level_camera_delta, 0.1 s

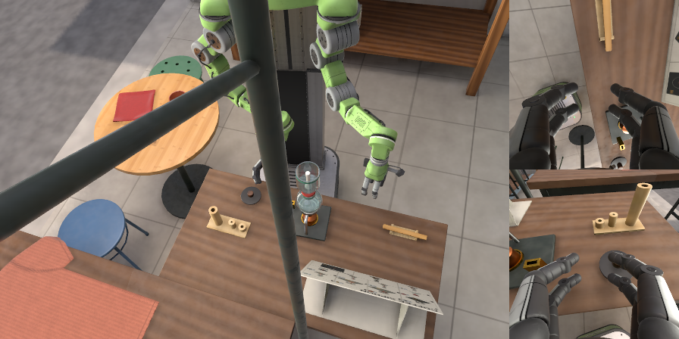R -149 1456 892, -35 57 -74, -91 0 42, 42, tips 18 -29 147, 18 29 147, -18 29 147, -18 -29 147. L 258 1382 793, -5 99 -15, -49 -15 -86, 47, tips 18 31 146, 18 -32 146, -18 -32 146, -18 32 147. Base. Camera 2273, -11 83 55, 99 13 0

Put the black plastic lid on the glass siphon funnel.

R500507500500500500501t500500500i500500500m500500500r500499500 L500509500500500500499t500500500i500500500m500501500r500500500 B500500500
